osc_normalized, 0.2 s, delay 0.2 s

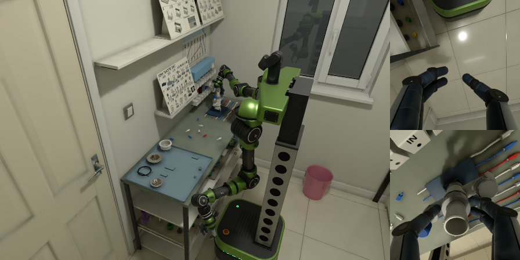R 586 -672 942, 0 0 -100, -44 -90 0, 53, tips 0 -35 145, 12 35 146, -12 35 146. L 160 477 676, 0 0 -100, -94 35 0, 26, tips 0 22 146, 12 -21 146, -12 -21 146. Base. Camera -166 1298 1980, 37 -74 -56, -89 -45 0

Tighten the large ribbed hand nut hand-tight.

[-0.002, -0.004, -0.004, 0.003, 0.000, -0.027, 0.23, 0.000, 0.027, 0.000, 0.000, -0.027, 0.000, 0.000, -0.025, 0.000, 0.000, 0.000, 0.000, 0.000, 0.000, 0.000, 0.59, 0.000, 0.000, 0.000, 0.000, 0.000, 0.000, 0.000, 0.000, 0.000, 0.000, 0.000, 0.000]
